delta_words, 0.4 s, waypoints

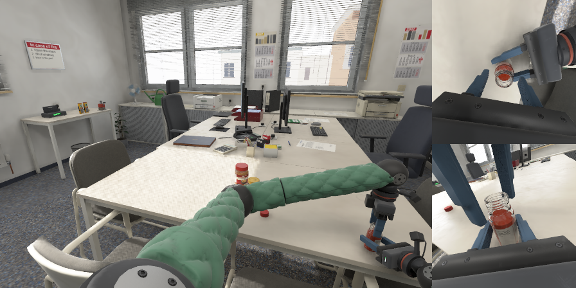R 553 570 628, -18 18 97, 98 0 18, 48. L 553 517 622, 0 100 1, -45 1 -89, 62. Camera 611, 0 32 95, 100 1 0

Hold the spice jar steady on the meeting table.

R right 0 tipaway 0 close 15 L up 1
